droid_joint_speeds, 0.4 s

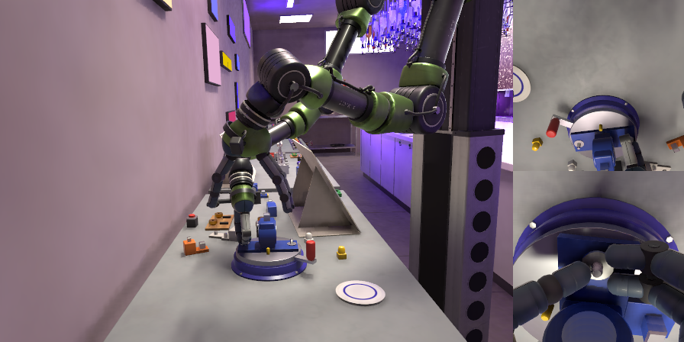R joints -24 27 45 45 -57 99, 565 76 57, 1 5 -100, -9 -99 -5, 10, tips 0 -14 130, 12 13 131, -12 13 131. L joints 16 16 93 28 -80 136, 600 320 233, 0 0 -100, 86 -50 0, 126, tips 0 75 145, 12 -74 147, -12 -74 147. Torso joints 842. Base. Camera 743 989 415, -23 -96 -18, -97 24 -4

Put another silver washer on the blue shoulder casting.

[0.00, 0.03, -0.10, 0.03, 0.05, -0.05, 1.00, 0.000, 0.000, 0.000, 0.000, 0.000, 0.000, 0.000, 0.000, 0.000, 0.00, 0.00, 0.00, 0.00, 0.00, 0.00, 0.00, 0.000, 0.000, 0.000, 0.000, 0.000, 0.000, 0.000, 0.000, 0.000, 0.000, 0.000, 0.000, 0.000]
